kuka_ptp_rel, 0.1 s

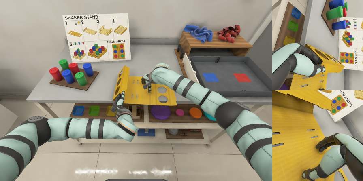R joints 63 26 -52 68 60 -65 45, 631 -61 834, 1 0 -100, 92 40 1, 60, tips 13 3 104, 18 76 105, 4 75 105. L joints 56 28 -81 103 20 -119 -83, 528 66 897, 95 -23 19, -29 -63 72, 0, tips 13 -36 104, 17 -45 105, 3 -43 104. Torso joints 246. Base. Head 0 42. Camera 139 0 1369, 65 0 -76, 0 -100 0

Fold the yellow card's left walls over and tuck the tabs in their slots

R: GRIP(45.3)
R: SET_middle({middle_x -0.9, middle_y 0.0, middle_z 0.6})
L: PTP_REL {A1 0.31, A2 -0.39, A3 -1.01, A4 -1.15, A5 -0.10, A6 -1.75, A7 -2.02}
